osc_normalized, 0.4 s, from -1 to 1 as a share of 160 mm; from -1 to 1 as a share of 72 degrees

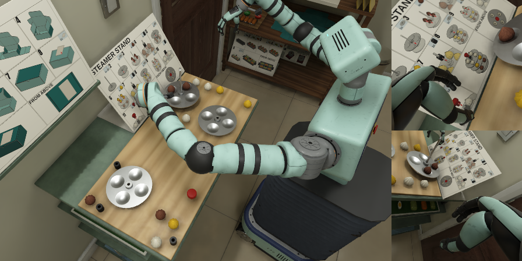R 642 -228 1028, 0 0 -100, 70 71 0, 45, tips 12 11 105, 20 68 105, 5 68 106. L 700 287 942, 1 0 -100, -95 31 0, 49, tips 12 -9 104, 20 -70 105, 6 -71 105. Base. Camera 125 767 1795, 33 -49 -81, -81 -58 1

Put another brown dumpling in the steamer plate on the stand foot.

[0.000, 0.002, 0.000, 0.000, 0.000, 0.000, -0.12, 0.000, 0.000, 0.000, 0.000, 0.000, 0.000, 0.000, 0.000, 0.000, -0.100, 0.519, -0.008, 0.003, 0.000, 0.227, -0.23, 0.000, 0.000, 0.000, 0.000, 0.000, 0.000, 0.000, 0.000, 0.000, 0.000, 0.000, 0.000]
